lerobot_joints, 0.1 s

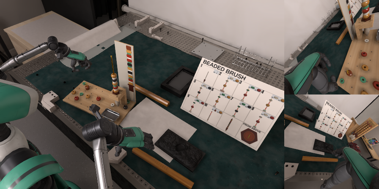R joints 96 92 -43 141 -95 102 -114, 382 -311 1033, 0 0 -100, 92 -38 0, 96, tips 15 -12 123, 21 106 124, 4 106 125, -13 107 122, -28 104 102. L joints 85 67 -57 97 88 -68 1, 592 289 930, -2 -7 -100, -89 46 -1, 18, tips 16 -24 107, 17 -70 107, 6 -44 74, -10 -40 66, -21 -39 60. Torso joints 156. Base. Camera 116 -598 1706, 52 47 -72, 66 -75 -1
{"right_j1.pos": 96.2, "right_j2.pos": 92.1, "right_j3.pos": -43.3, "right_j4.pos": 140.7, "right_j5.pos": -94.9, "right_j6.pos": 101.6, "right_j7.pos": -113.6, "right_grip.pos": 100, "right_thumb_x.pos": 14.9, "right_thumb_y.pos": -12.0, "right_thumb_z.pos": 123.1, "right_index_x.pos": 21.1, "right_index_y.pos": 105.6, "right_index_z.pos": 124.2, "right_middle_x.pos": 3.9, "right_middle_y.pos": 106.2, "right_middle_z.pos": 125.3, "right_ring_x.pos": -12.5, "right_ring_y.pos": 106.7, "right_ring_z.pos": 121.6, "right_little_x.pos": -28.2, "right_little_y.pos": 104.4, "right_little_z.pos": 102.2, "left_j1.pos": 85.0, "left_j2.pos": 66.8, "left_j3.pos": -57.2, "left_j4.pos": 96.6, "left_j5.pos": 87.9, "left_j6.pos": -68.4, "left_j7.pos": 1.0, "left_grip.pos": 18, "left_thumb_x.pos": 16.4, "left_thumb_y.pos": -23.9, "left_thumb_z.pos": 106.6, "left_index_x.pos": 17.0, "left_index_y.pos": -69.7, "left_index_z.pos": 107.3, "left_middle_x.pos": 6.0, "left_middle_y.pos": -43.5, "left_middle_z.pos": 74.3, "left_ring_x.pos": -10.0, "left_ring_y.pos": -40.0, "left_ring_z.pos": 66.4, "left_little_x.pos": -21.1, "left_little_y.pos": -38.5, "left_little_z.pos": 59.6, "t1.pos": 156.3, "forward.pos": 0.0, "left.pos": 0.0, "turn_left.pos": 0.0}

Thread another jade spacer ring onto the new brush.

{"right_j1.pos": 96.3, "right_j2.pos": 92.1, "right_j3.pos": -43.2, "right_j4.pos": 140.6, "right_j5.pos": -94.8, "right_j6.pos": 101.7, "right_j7.pos": -113.6, "right_grip.pos": 100, "right_thumb_x.pos": 14.9, "right_thumb_y.pos": -11.9, "right_thumb_z.pos": 123.1, "right_index_x.pos": 21.1, "right_index_y.pos": 105.6, "right_index_z.pos": 124.2, "right_middle_x.pos": 3.9, "right_middle_y.pos": 106.2, "right_middle_z.pos": 125.3, "right_ring_x.pos": -12.6, "right_ring_y.pos": 106.7, "right_ring_z.pos": 121.6, "right_little_x.pos": -28.2, "right_little_y.pos": 104.3, "right_little_z.pos": 102.2, "left_j1.pos": 82.7, "left_j2.pos": 69.3, "left_j3.pos": -61.5, "left_j4.pos": 97.2, "left_j5.pos": 87.2, "left_j6.pos": -62.3, "left_j7.pos": -4.6, "left_grip.pos": 19, "left_thumb_x.pos": 16.6, "left_thumb_y.pos": -22.9, "left_thumb_z.pos": 106.2, "left_index_x.pos": 17.0, "left_index_y.pos": -70.0, "left_index_z.pos": 107.2, "left_middle_x.pos": 6.0, "left_middle_y.pos": -43.9, "left_middle_z.pos": 74.6, "left_ring_x.pos": -10.0, "left_ring_y.pos": -40.1, "left_ring_z.pos": 66.7, "left_little_x.pos": -20.9, "left_little_y.pos": -38.5, "left_little_z.pos": 59.6, "t1.pos": 155.8, "forward.pos": 0.0, "left.pos": 0.1, "turn_left.pos": 0.0}
